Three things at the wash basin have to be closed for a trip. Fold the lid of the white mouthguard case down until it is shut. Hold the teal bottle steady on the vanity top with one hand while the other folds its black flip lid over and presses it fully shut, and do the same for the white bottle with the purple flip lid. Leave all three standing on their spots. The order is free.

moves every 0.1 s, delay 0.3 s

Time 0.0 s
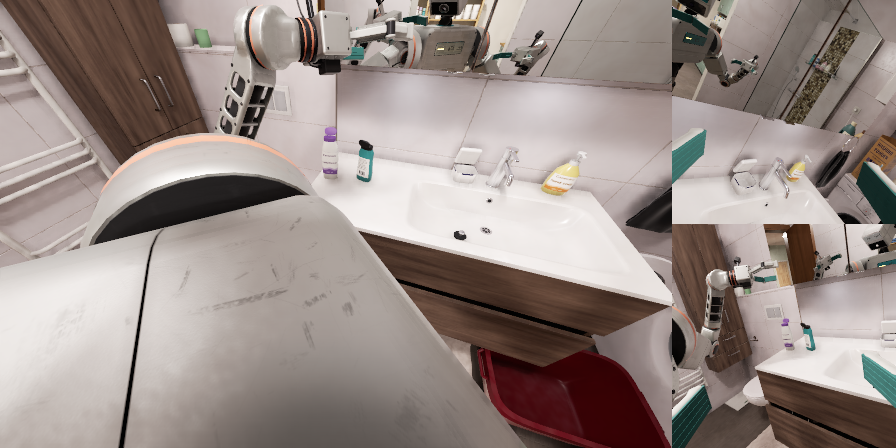C543 R595544242461507592592501539144e593604135 L528511405586507551550470419144e428579366 E564544

hold
E490501
E465504
E432508
E402512
E385515
E385515
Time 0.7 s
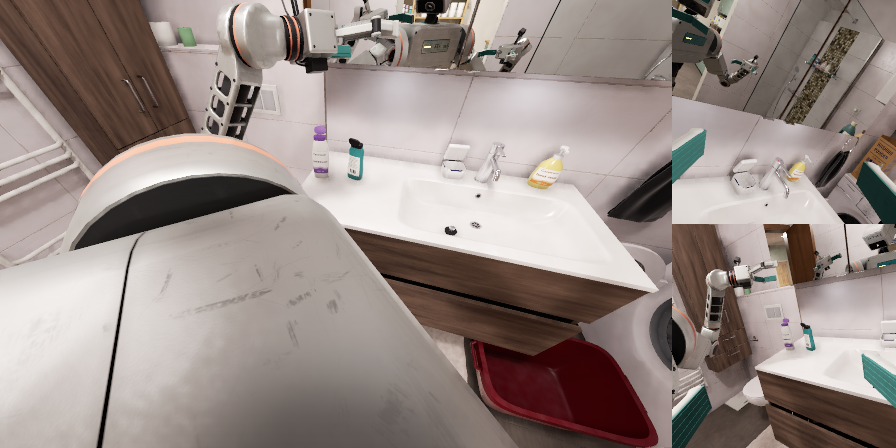C544 R593544253450507587587501550144e604603146 L507511408579507561559470425144e413579357 E557545

E404512
E438507
hold
hold
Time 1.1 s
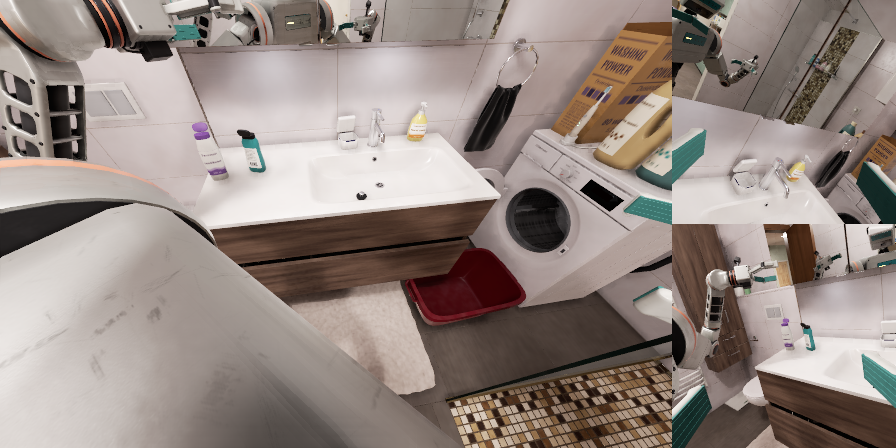C548 R572543294416507554555501584144e630602203 L425510392543507590587470461144e364577304 E530548

hold
hold
hold
hold
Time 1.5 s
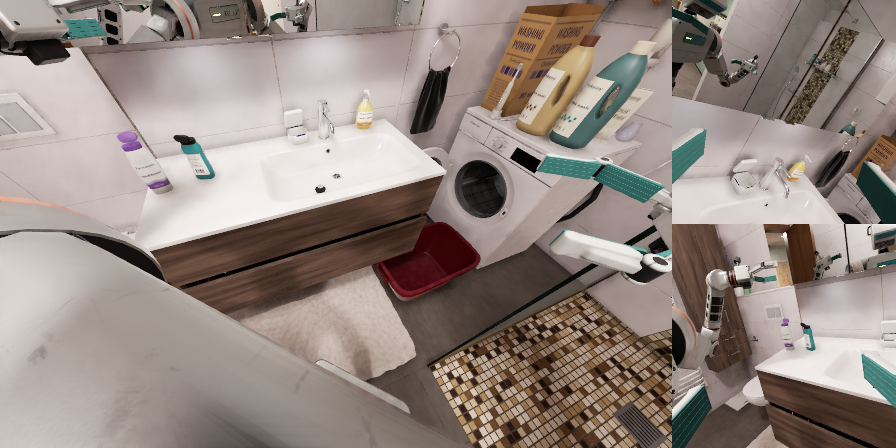C548 R564542301411507545545501589144e633602218 L408510383533507594591470471144e357577289 E524549

L494505500498498501500
L486511501496496502497
L474522502492493503500
L464531502488490504495
L456538502485488506505
L451541503484486507490
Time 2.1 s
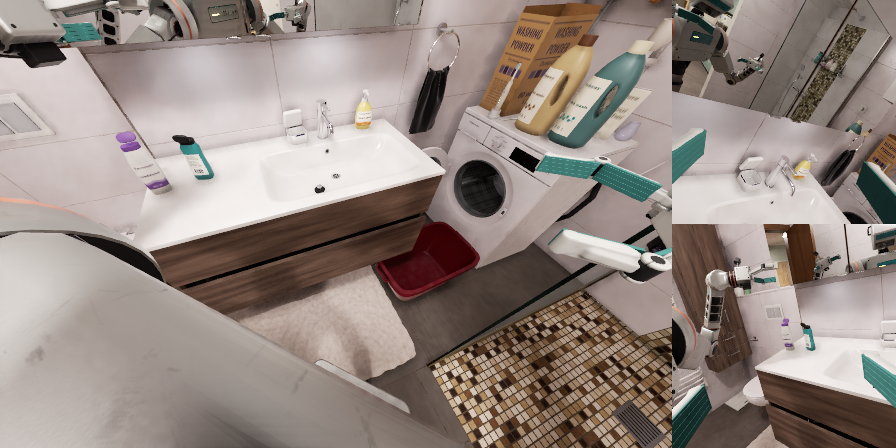C548 R564542301411507545545501589144e633602218 L404513383529512595592471475144e356577287 E524549

L449542504483485507500
L449543504483485507500
L449543504483485507500
L450544504483486507500
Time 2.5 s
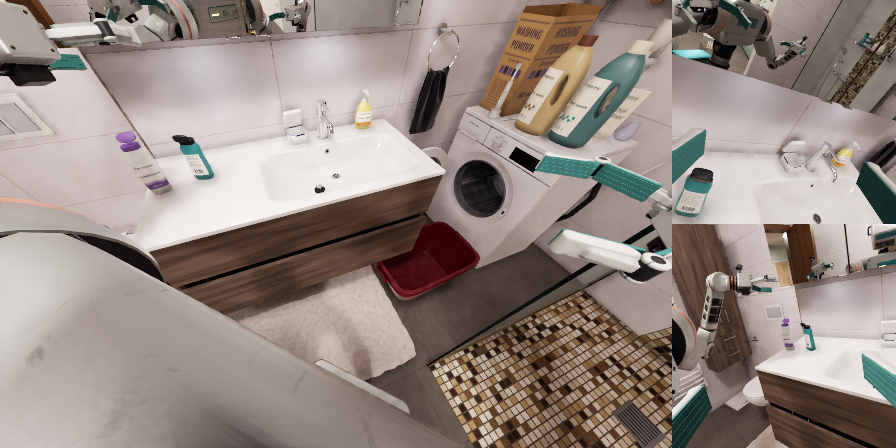C548 R564542301411507545545501589144e633602218 L388527384513530594597475495134e354577281 E524549

L453545505484486506500
L458548506485487505495
L465553507487489505500
L470558508489491505497
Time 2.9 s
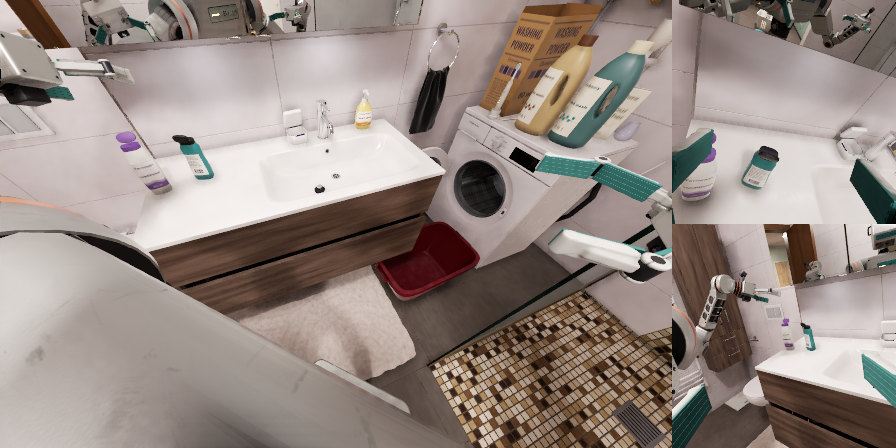C548 R564542301411507545545501589144e633602218 L370543386494549587597483516134e352573276 E524549

L474562509491492504500
L477562509492492504500
L479560509492493503500
L481555508493493503496e498496495
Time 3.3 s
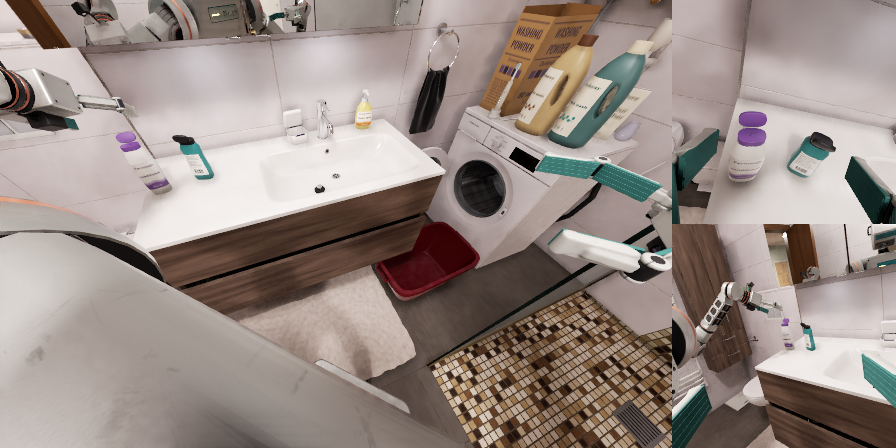C548 R564542301411507545545501589144e633602218 L358562389482560578595492529126e352573273 E524549

L485544506494495502500
L489531504496496502500
L494517502
hold
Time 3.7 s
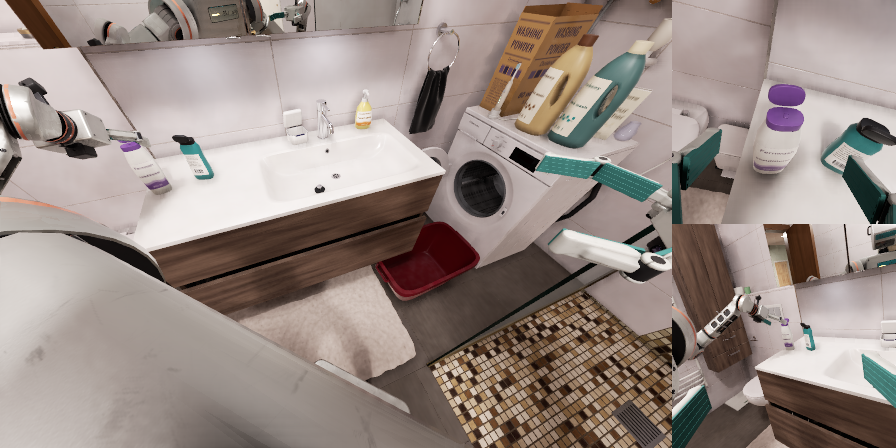C548 R564542301411507545545501589144e633602218 L351582392473566570593498537122e351574271 E524549

hold
hold
L500505503
L499512507500500500503
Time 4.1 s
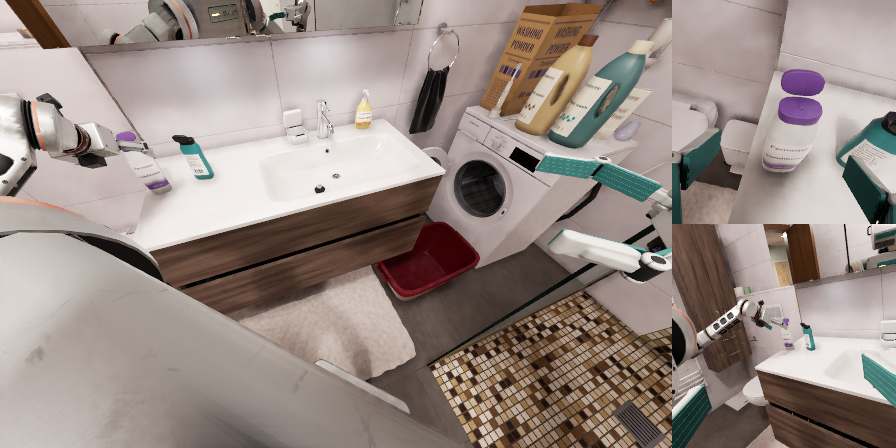C548 R564542301411507545545501589144e633602218 L350586392471567569592500539122e351574271 E524549

L497523513501500501503
L496531518502500501496e502503504
L495537521503500501500e500498505
L495538522503499501494e498493507
L494539523503499501504e498491510
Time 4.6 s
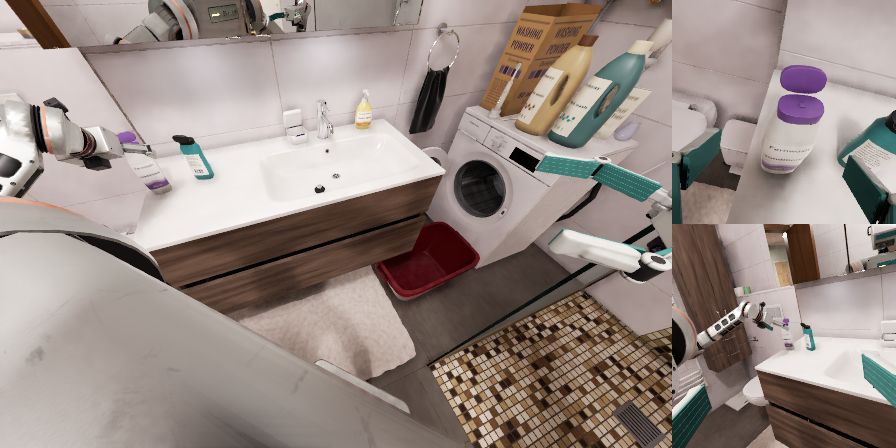C548 R564542301411507545545501589144e633602218 L349591395471566569592500539122e352575272 E524549

L495538523e498489513
L495532519502500501500e498489512
L496523513e498490509
L498512507e498493505
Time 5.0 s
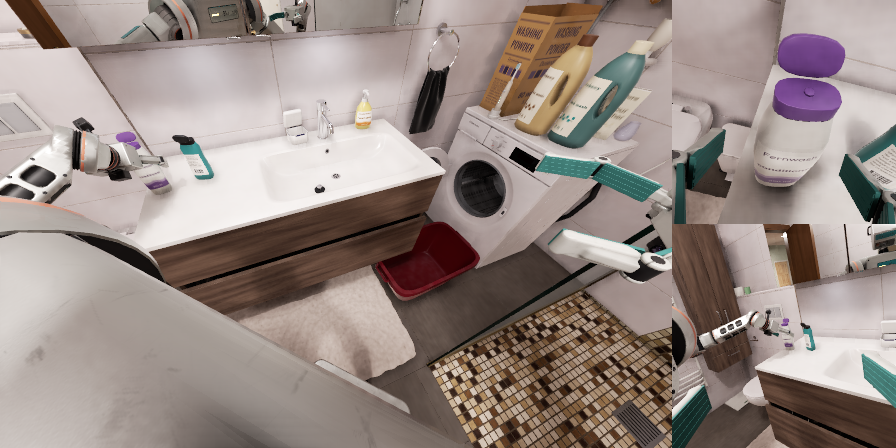C548 R564542301411507545545501589144e633602218 L347605403469564570592500540116e351572275 E524549

Le499496502
hold
L501500500501500500460
L500500500500500500460
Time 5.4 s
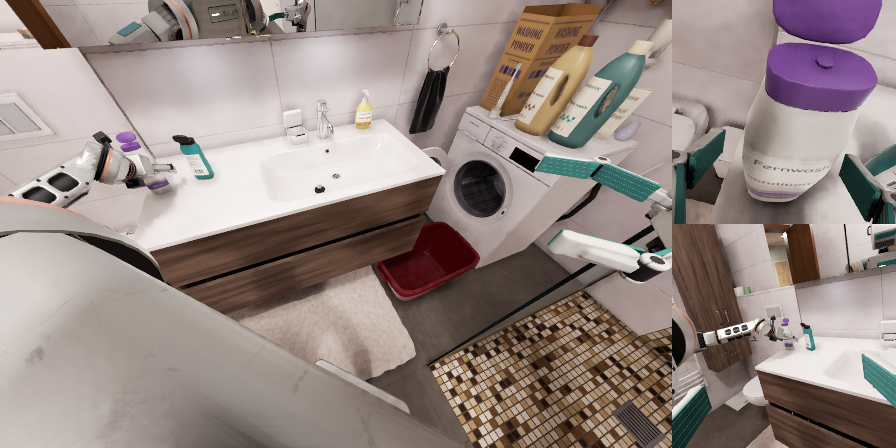C548 R564542301411507545545501589144e633602218 L346613408469563571592500540116e351569278 E524549

L500500500500500500460
L500500501500500500460
L500500500500500500460
L500500500500500500460
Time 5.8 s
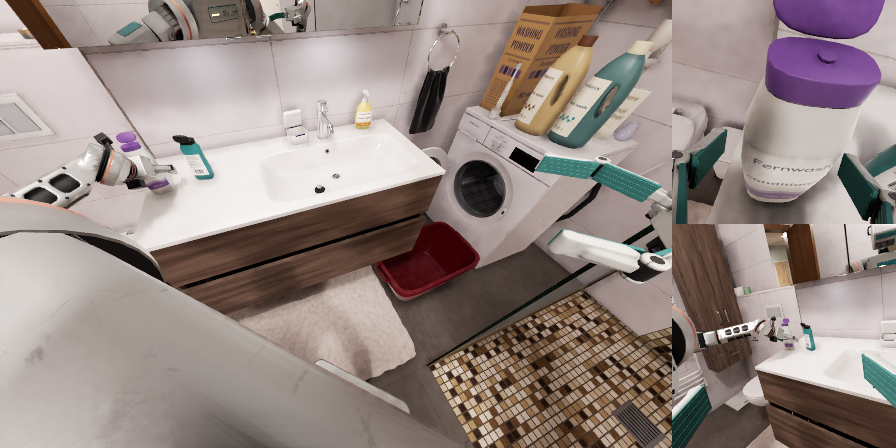C548 R564542301411507545545501589144e633602218 L346613408469562572592500540093e351569278 E524549

L500500500500500500460
L500500500500500500490
L500500500500500500490
L500500500500500500490
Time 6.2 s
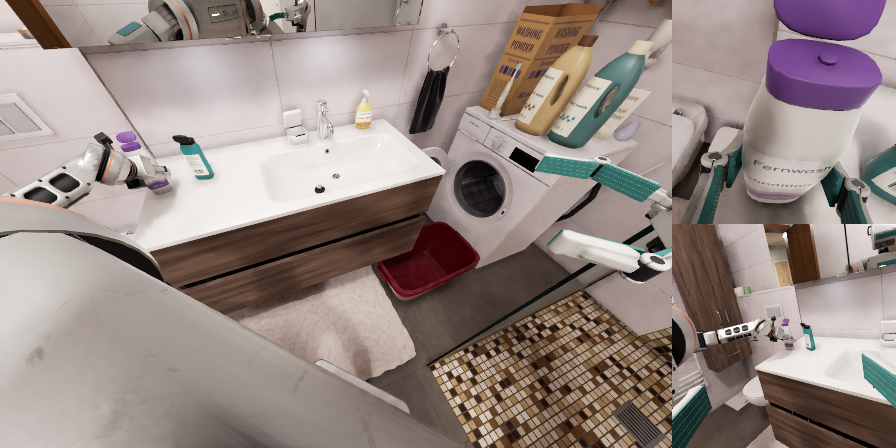C548 R564542301411507545545501589144e633602218 L346613408469562572592500540067e351569278 E524549

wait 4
L502494499500501500500
L505488497500502500500
L516483492500505500500
L528482487500508500500
L543487480500512500500
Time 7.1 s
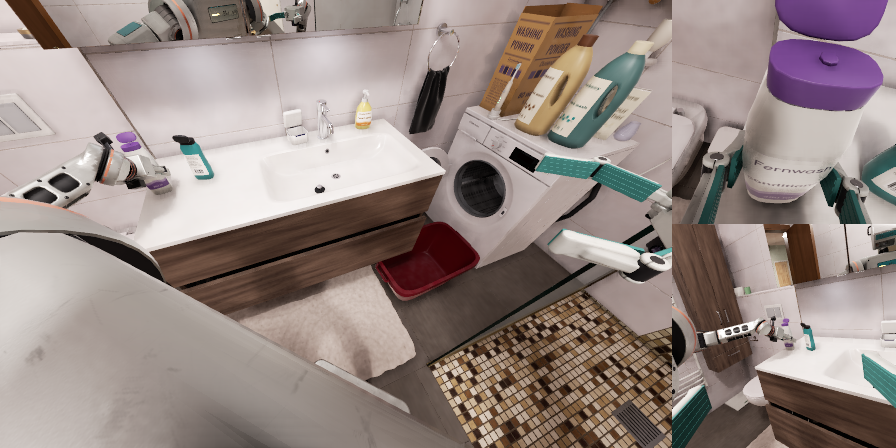C548 R564542301411507545545501589144e633602218 L346612408469563572592500540067e351569277 E524549

L553494475500515500500e498503476
L560498472500516500500
L562500471500517500500
L563501471500518500500
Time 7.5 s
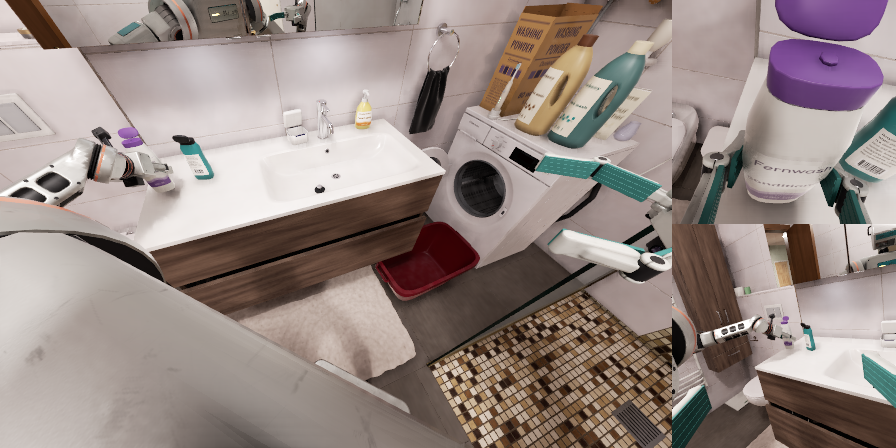C548 R564542301411507545545501589144e633602218 L357607403477562575596500530067e350570271 E524549

R499500501500500500497 L563502471500518499500e505514480
R494502505500501499500 L562501471500518499500e506514483
R487504511499502498487 L561500472500518499500e504509485
R475508522498503497500 L560499472500518500500e505510488
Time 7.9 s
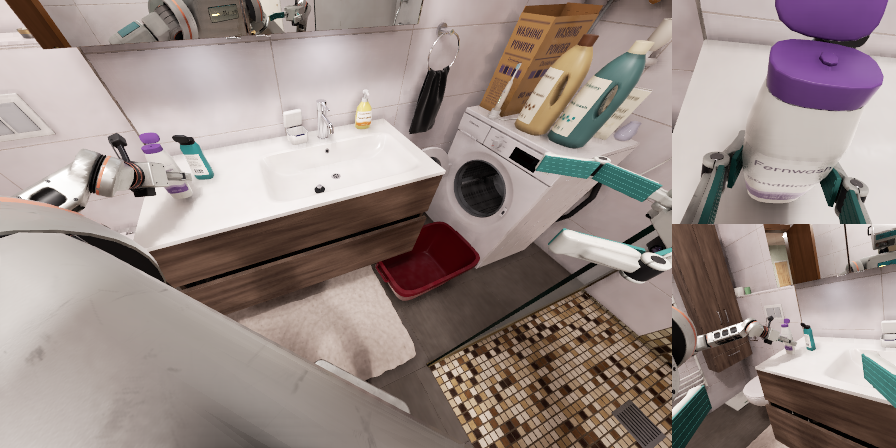C548 R564542301411507545545501589144e633602218 L379607392492562578600501510067e351573263 E524549

R464511531496505496489 L560499474500518500500e506513492
R457514539495506495500 L561500481499518499500e504509504
R453514543495507494490 L563501491499517499500e500501520
R452515544496508494500 L565501502499517499500e497492537
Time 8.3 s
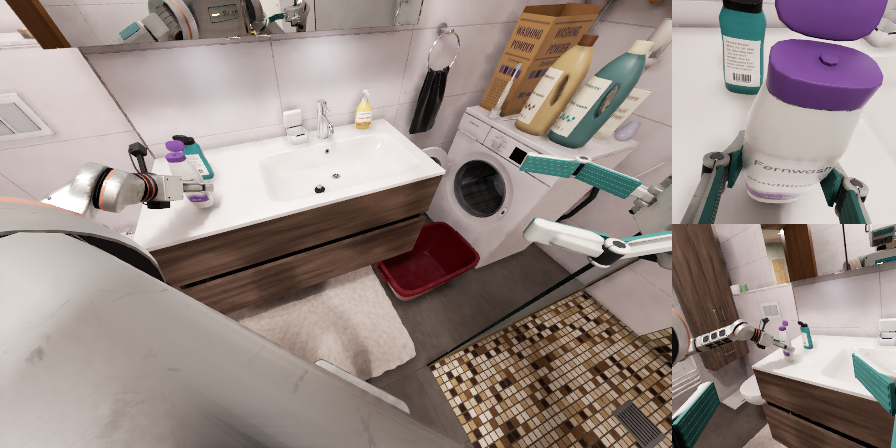C548 R559544306412510547547501588127e631601224 L400607382508562578599501489067e352577259 E524549

R451516543496508494489 L567501510500517499500e498487550
R451517542496508494500 L567499515500517499500
R450517543495508493489 L566499516500516500500
R452517542495507494500e469490546 L564498515500516500500
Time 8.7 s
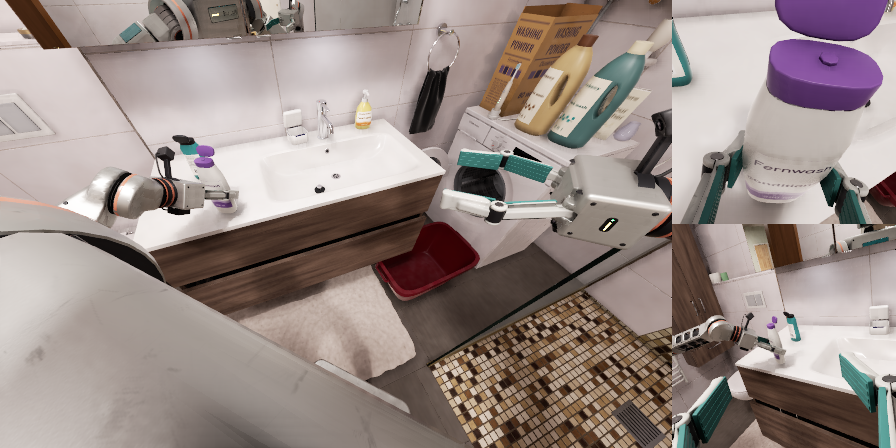C548 R542549321417519552554503584106e626599240 L422608379524563574595500469067e352576269 E524549

R454516540496507494490e466490543 L560499513500515499500e507460562
R462513533496506495500 L550499511500513499500e508459553
R470510525497505496500 L537499510500510499500e509474538
R477508520498504497500 L528499509500508499500e511498524
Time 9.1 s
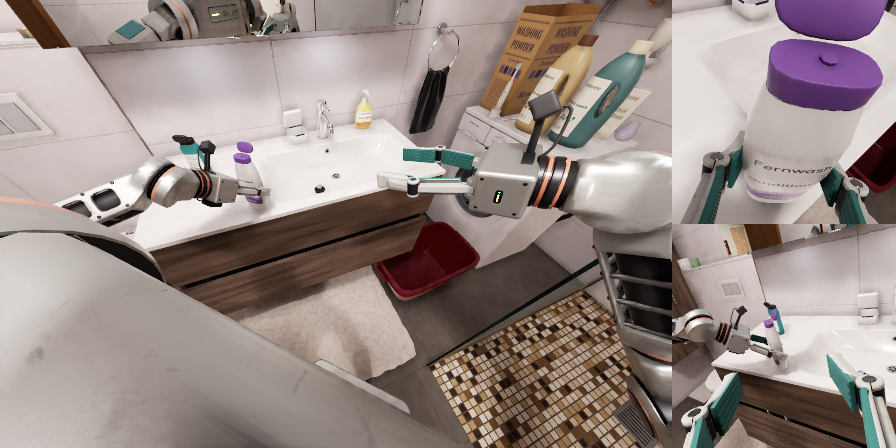C548 R525555336423528557561503580085e616595256 L445608385538563568587500451067e354566292 E524549

R479508518498504497500 L525500508500507499500e514522515
R478507521498504497485 L529500509500508500500e519537514
R476508531497505496500 L540499512500510500500e530547520
R474508542496506495478 L552498514501512500500e539545528
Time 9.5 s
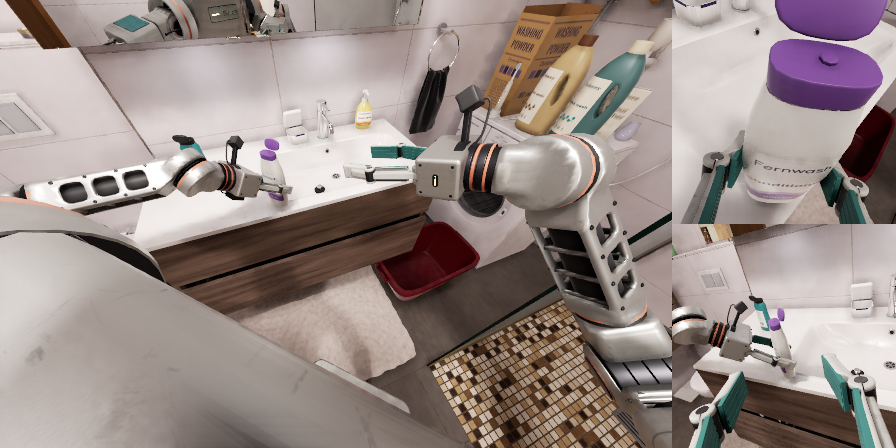C548 R514559345427533560565503576079e608592265 L459608388546563563581500441067e358563303 E524549

R477508553496506495500 L557500514501513499500
R483508560496507494473 L552504512501513499500
R489506564496507494500e475462531 L537509508500509499500
R492505565496507494477e476456530 L521513504500505500500
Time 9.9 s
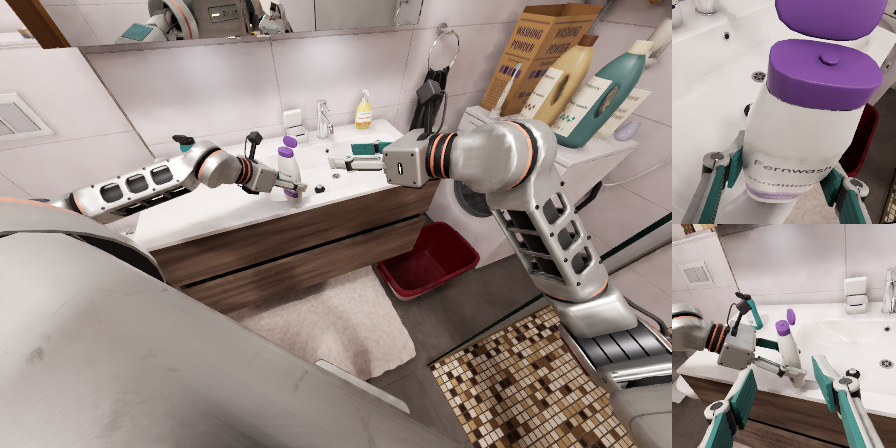C548 R505562357433539563569503572044e599586274 L473608392553563557573500431067e370578312 E524549

R494503565496507494500e477450528 L508514502500502500500
R494503560496506495490e474450524 L502511501
R496501547498505496500e480456518
R498500532499504497500e486467512
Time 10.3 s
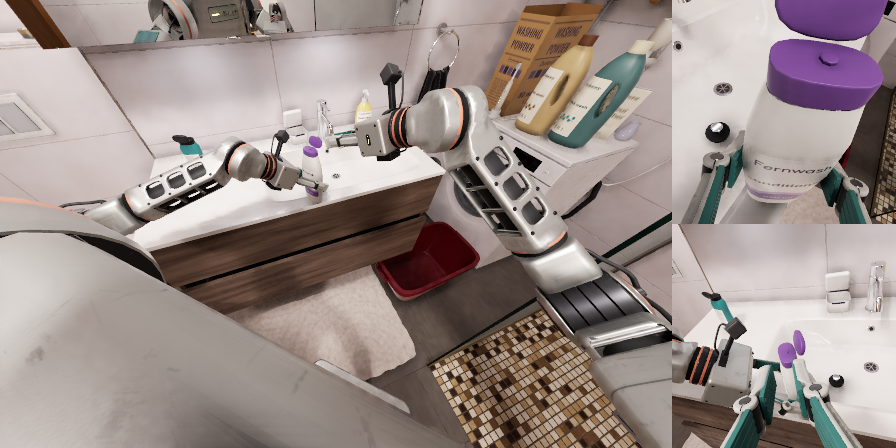C548 R501564379441547565575502567006e589572285 L486611395559563551565500424067e377584316 E524549

R500499517e494481506 L500503499
R501500508
hold
hold
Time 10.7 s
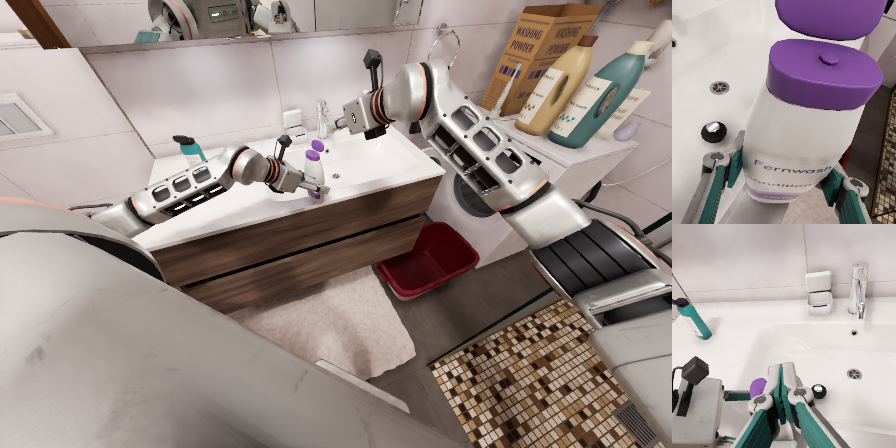C548 R499565395447552567578500563000e583559290 L486613395560562551565500424067e378585316 E524549

hold
hold
R497505503
R495512507
R490522512499500501500
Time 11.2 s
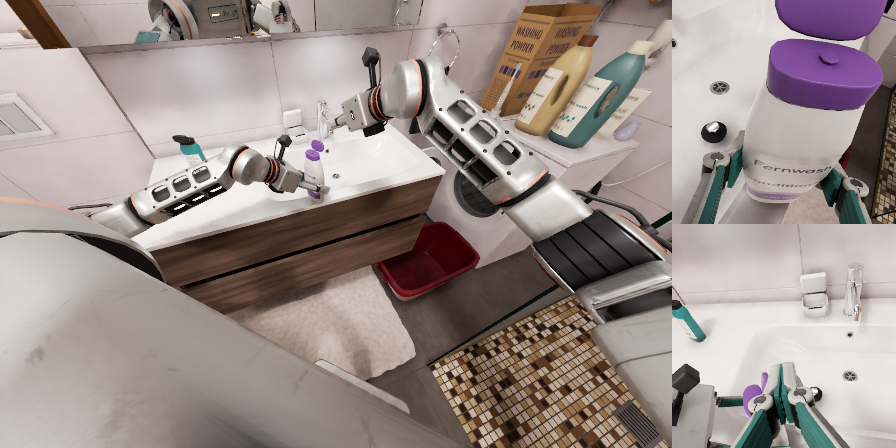C548 R500565396447552567578499562000e583559290 L486613395560562551565500424067e378585316 E524549

R487527515e484501502
R485524510e489496502
R484517501e496494502
R482507490e500496501
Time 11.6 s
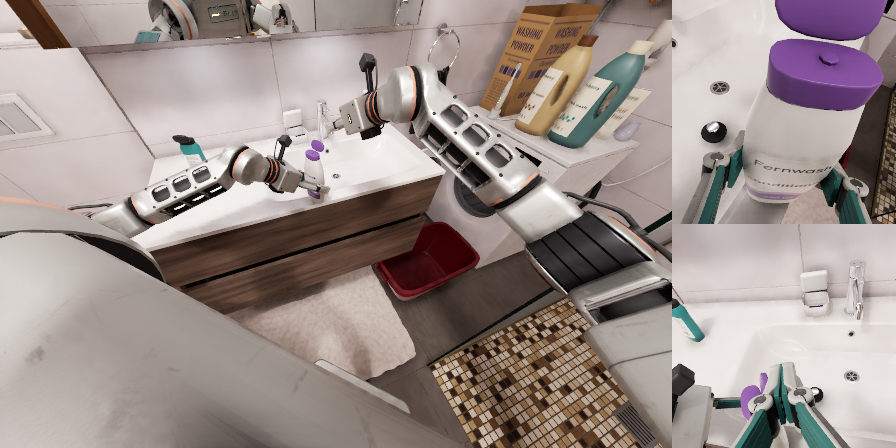C548 R497570399447553567578500562000e579560291 L486613395560562551565500424067e378585316 E524549

R480502482
R480500479
R482500480
R486503484
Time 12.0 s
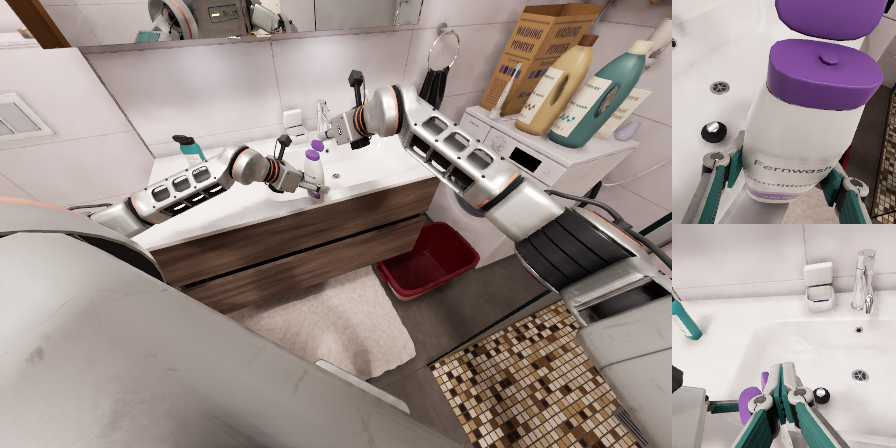C548 R491575399447552567579501562000e578558291 L486613395560562551565500424067e378585316 E524549

R491507489e503501499
R495510494e503499500
R498509498500500500500e503497500
R499506500e502498500
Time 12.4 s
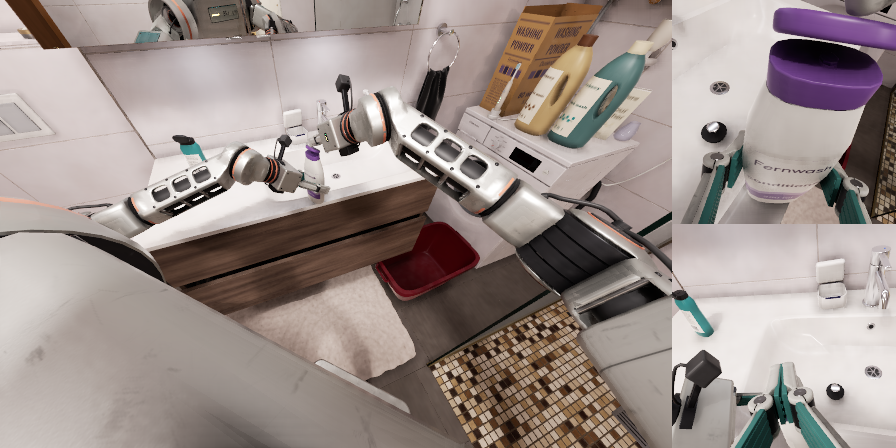C548 R485575392447552567579501562000e579560291 L486613395560562551565500424067e378585316 E524549

hold
hold
hold
R500495500
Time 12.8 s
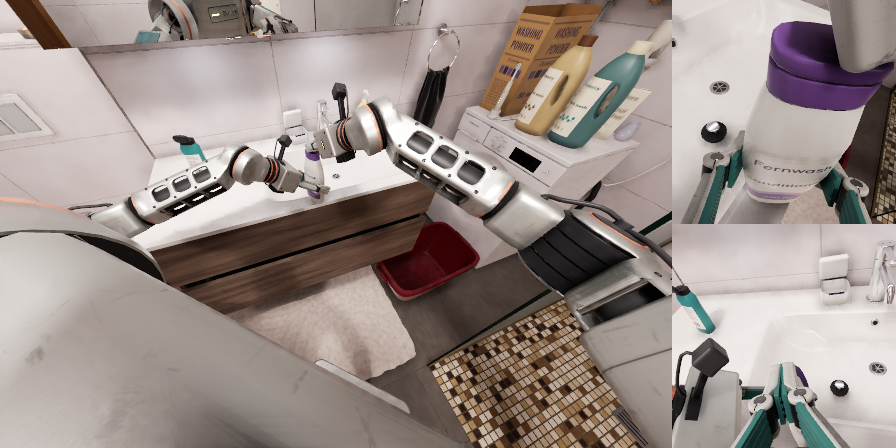C548 R485578391447552567579500562000e580559291 L486613395560562551565500424067e378585316 E524549

R501486500499500499500
R501469498498498498500
R502456495495495496500 L499502499
R504448491493492493500 L498498498
R506448489491491492500 L494492497500498500500
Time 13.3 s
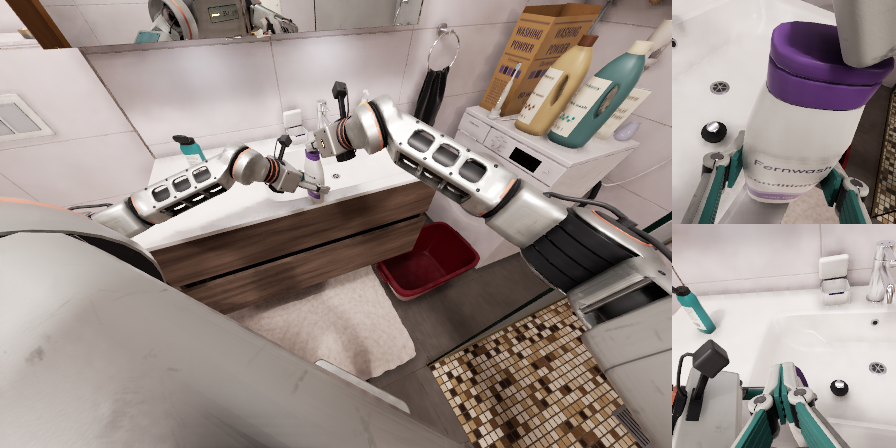C548 R485575391447553567579501562000e580555291 L486613395559562551565500424067e378585316 E524549

R505458490492492493500 L482486494500495500500
R503471492494494495500 L468483492500492500500
R501485496497496497500 L453487488500489500500
L445494487500487500500
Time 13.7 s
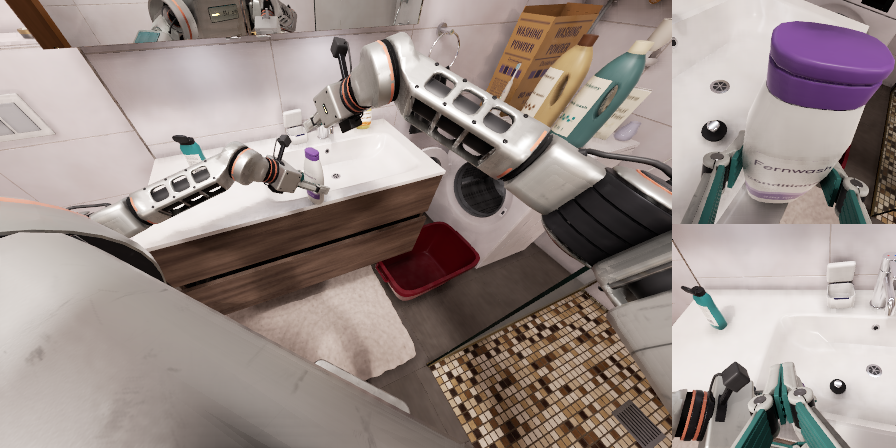C548 R486558388446562557573500568000e578538293 L485612394559562551566500425067e376583315 E524549

R501499500 L450498487500488500500e463457474
L459499489500490501500e471457481
L467499491499492501500
L470499492500493501500e483474483
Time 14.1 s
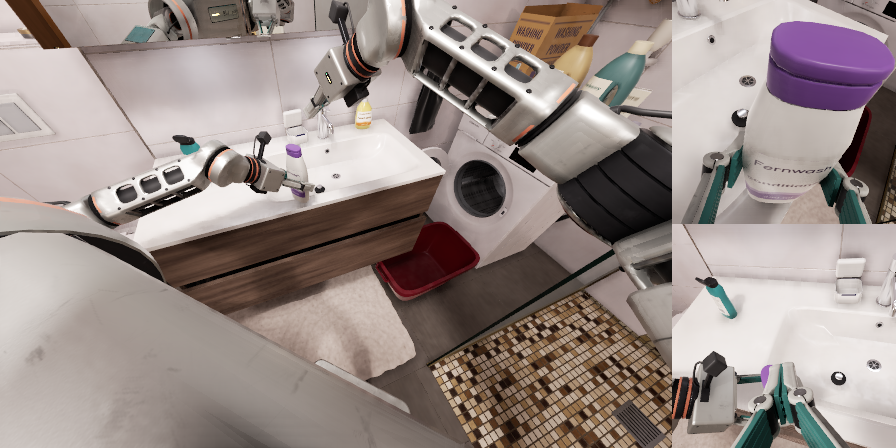C548 R487552387446566552570500572000e577534293 L469608391552562559575500434067e362572306 E524549

L470498492500492500500e487495476
L466499491500491500500e490517466
L463498491500490500500
L456499490500489501500
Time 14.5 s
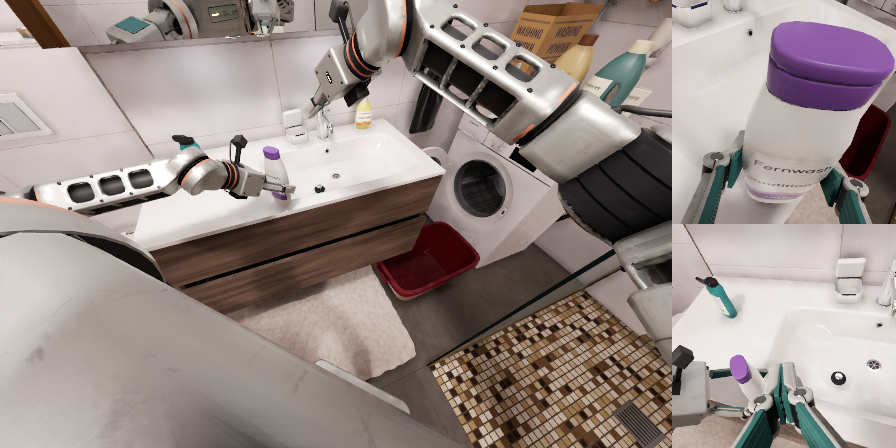C548 R487552387446566552570500572000e577534293 L457607387545563564582500442067e355561299 E524549

L448499488500487501500
L439500486500485501500
L435501485500484500500e498521439
L433501487500484501500
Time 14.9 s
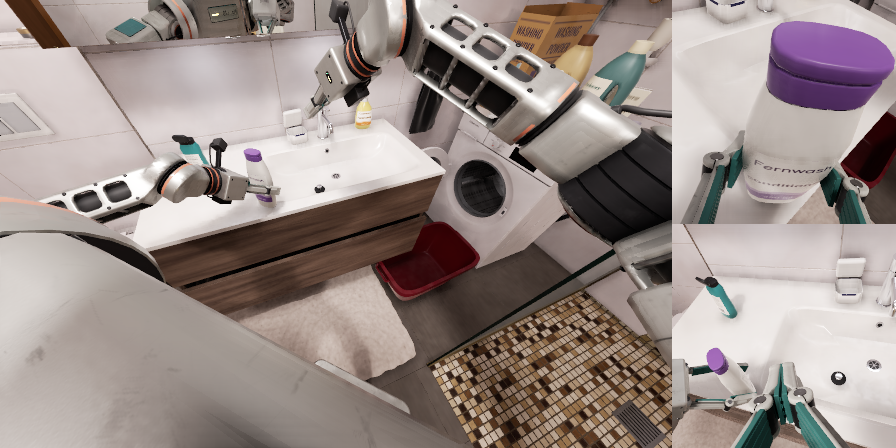C548 R487552387446566552570500572000e577534293 L443607384538562568588500452067e353571284 E524549

L435500492500483501500
L436499500499483501500
L437500511499483501500
L438500519500483500500e502503495
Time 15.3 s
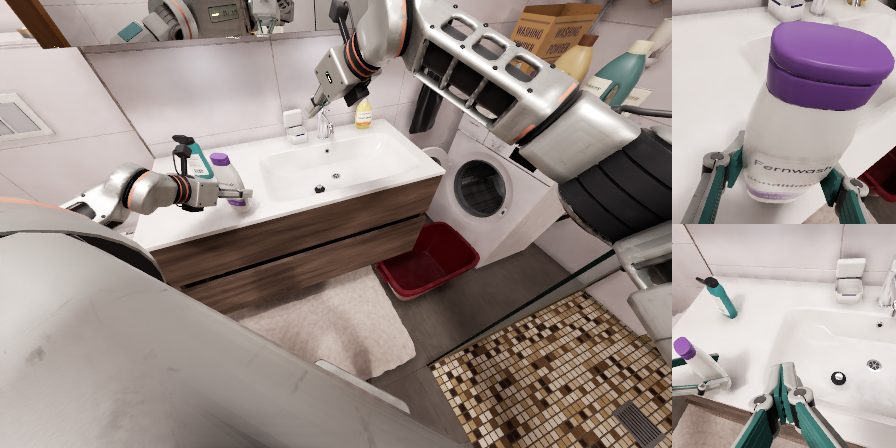C548 R487552387446566552570500572000e577534293 L421607379525562574595500469067e352577264 E524549

L438501525500482500500e501503503
L439500526501482500500e501501509
L440499526500482501500
L441499526500482501500e497494516
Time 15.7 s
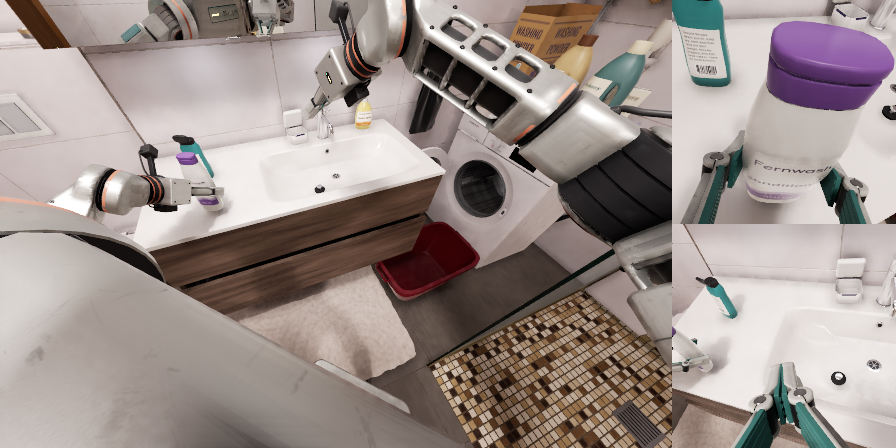C548 R487552387446566552570500572000e577534293 L399607383509563577599500489067e353579260 E524549

L441499527500482501500e496491519
L441499528501483501500e497491522
L441499528501483501500e499493524
L442500527500483501500e498490525
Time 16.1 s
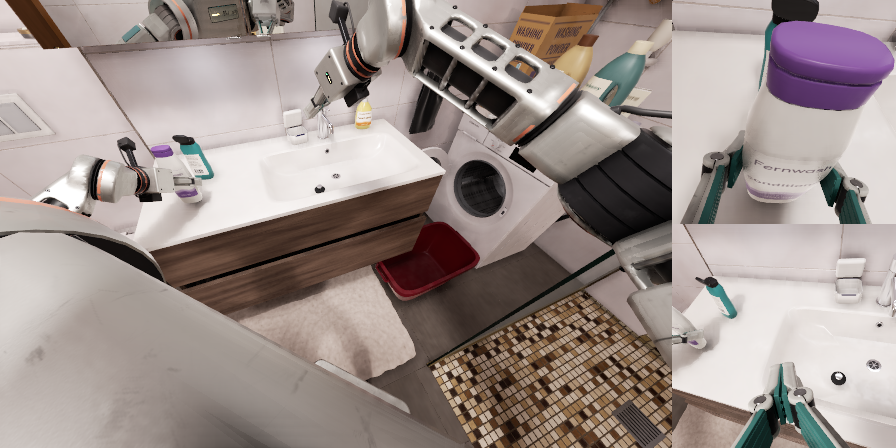C548 R487552387446566553570500571000e577534293 L378607393492563577600500510067e352577265 E524549

L446503525500484500500e496482526
L455507520500487500500e495478522
L469513514500491500500e496481516
L482516507500494501500e497485510
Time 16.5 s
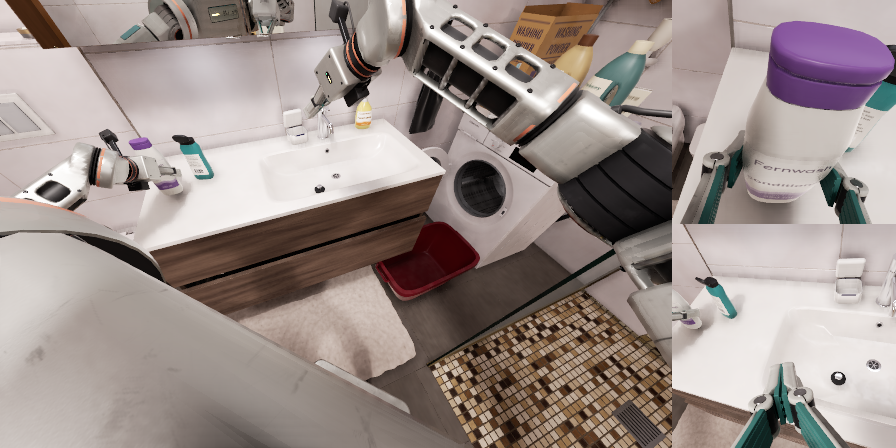C548 R487552387446566553570500571000e577534293 L357607402476563574595500530067e352573274 E524549

L491515503e497488505
L497510500e498492502
Le499497500
L500504499
